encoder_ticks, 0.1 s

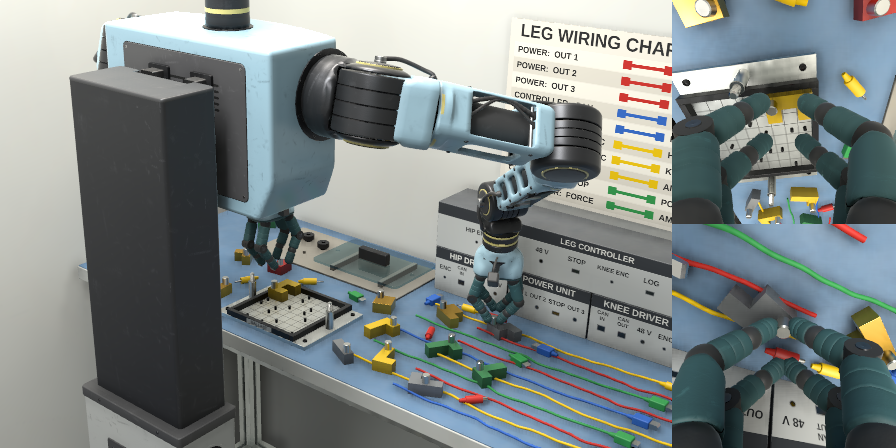R joints 76 43 -114 90 -107 50 121, 481 -207 37, 12 6 -99, -42 91 0, 5, tips 19 -11 130, 19 10 131, -19 5 130, -19 -5 130. L joints 76 58 -115 126 -120 60 69, 323 174 82, 2 -10 -100, 99 -13 3, 19, tips 19 18 131, 19 -18 131, -19 -17 131, -19 17 131. Torso joints 853. Base. Camera -854 -944 787, 72 59 -37, 64 -77 1
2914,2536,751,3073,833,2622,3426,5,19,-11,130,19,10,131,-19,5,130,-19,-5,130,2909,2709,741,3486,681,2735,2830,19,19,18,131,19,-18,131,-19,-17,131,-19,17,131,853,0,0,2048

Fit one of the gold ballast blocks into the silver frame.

2915,2537,751,3074,833,2623,3426,0,19,-2,127,19,-5,123,-19,-8,123,-19,8,123,2925,2795,762,3419,736,2715,3001,19,19,18,131,19,-18,131,-19,-18,131,-19,17,131,852,0,0,2048
